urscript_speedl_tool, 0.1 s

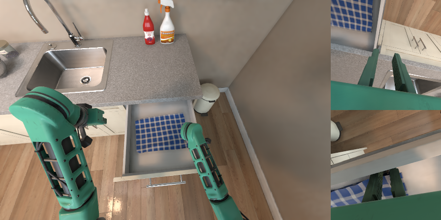R 167 758 158, 21 98 1, 3 0 -100, 16. L -268 469 184, -3 97 26, -100 0 -9, 30. Base. Head -6 63. Camera 768, 0 89 45, 100 0 0

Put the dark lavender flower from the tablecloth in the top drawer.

speedl(in_tool([-0.001, 0.000, 0.005, 0.00, 0.00, 0.00]), a=5) # right
rq_move(238) # right
speedl(in_tool([0.000, 0.000, 0.000, 0.00, 0.00, 0.00]), a=5) # left
rq_move(181) # left
set_base([0.000, 0.000, 0.00])
set_head([0.00, 0.00])
